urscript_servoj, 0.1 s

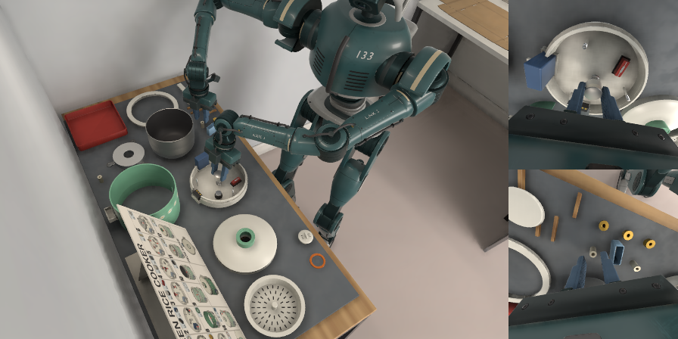R joints 77 85 -104 118 75 -67 21, 325 -389 58, 0 0 -100, -26 96 0, 28. L joints 71 -16 -91 56 61 -80 75, 475 -156 66, 21 0 -98, 0 100 0, 29. Torso joints 448. Base. Camera 982 366 1046, -49 -36 -79, -65 76 5
servoj([1.3380, 1.4875, -1.8109, 2.0671, 1.3174, -1.1676, 0.3667]) # right
rq_move(191) # right
servoj([1.2471, -0.2855, -1.5890, 0.9697, 1.0673, -1.4012, 1.3061]) # left
rq_move(187) # left
set_torso([0.448])
set_base([0.000, 0.000, 0.0000])

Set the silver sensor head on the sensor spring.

servoj([1.3333, 1.4839, -1.8137, 2.0632, 1.3135, -1.1609, 0.3683]) # right
servoj([1.2436, -0.2864, -1.5907, 0.9661, 1.0654, -1.3980, 1.3049]) # left
rq_move(255) # left
